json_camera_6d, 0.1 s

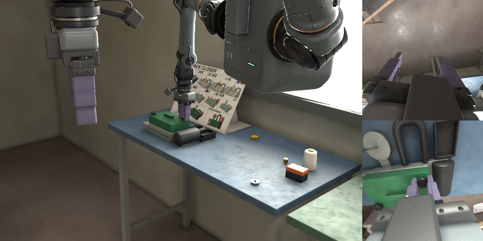R 14 -17 1920, -1 94 33, 67 25 -70, 24. L -153 -22 650, -1 94 33, -31 -32 90, 94. Base. Camera 1550, 1 -94 -33
{"right": {"position": [0.014, -0.017, 1.920], "rotation": [0.745, -0.218, 0.631, 0.668, 0.254, -0.700], "gripper": 0.024}, "left": {"position": [-0.153, -0.022, 0.650], "rotation": [-0.952, 0.098, -0.291, -0.307, -0.319, 0.896], "gripper": 0.094}, "base": [0.000, 0.000, 0.000]}

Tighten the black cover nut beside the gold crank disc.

{"right": {"position": [0.014, -0.017, 1.920], "rotation": [0.964, -0.083, 0.252, 0.265, 0.325, -0.908], "gripper": 0.000}, "left": {"position": [-0.153, -0.023, 0.650], "rotation": [-0.952, 0.098, -0.291, -0.307, -0.319, 0.897], "gripper": 0.094}, "base": [0.000, 0.000, 0.000]}
